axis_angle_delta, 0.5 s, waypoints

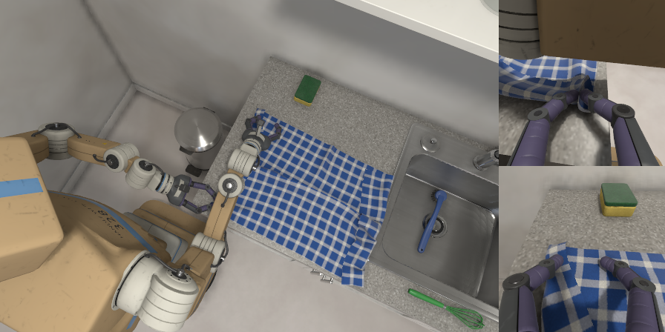R 595 -253 927, 85 2 -53, 0 -100 -3, 49, tips 0 -33 146, 0 32 147. L 268 -219 940, 12 -86 -50, -99 -14 0, 0, tips 0 5 146, 0 -11 148. Camera 142 -389 1956, 27 12 -96, 43 -90 1

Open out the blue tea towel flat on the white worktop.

right position: 0.0 0.1 -0.5; gripper: 4.9; thumb: 0.0 0.0 0.0; index: 0.0 0.0 0.0
left position: 0.0 0.0 0.0; thumb: 0.0 -1.1 -0.5; index: 0.0 1.8 -0.8
